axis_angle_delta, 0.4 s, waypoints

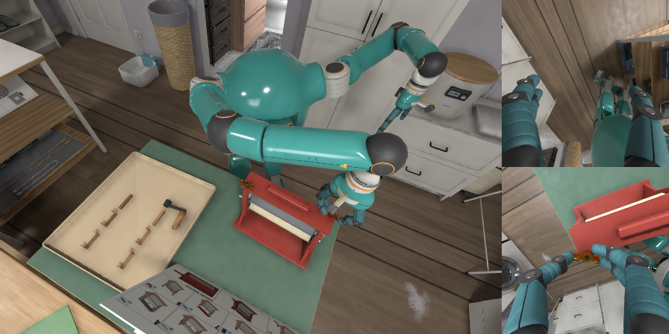R 545 4 249, -1 -1 -100, -88 -47 2, 31, tips 0 -25 146, 12 17 145, -12 28 147. L 240 420 182, 0 0 -100, 42 -91 0, 126, tips 0 75 145, 12 -74 147, -12 -74 147. Base. Camera 727 -286 782, -55 19 -81, 26 96 5

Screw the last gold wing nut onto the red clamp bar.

right position: 0.0 0.0 -0.2; gripper: 1.6; thumb: 0.0 0.9 -0.2; index: 0.0 0.0 0.0; middle: 0.0 -1.3 -0.3
base: 0.0 0.0 0.0
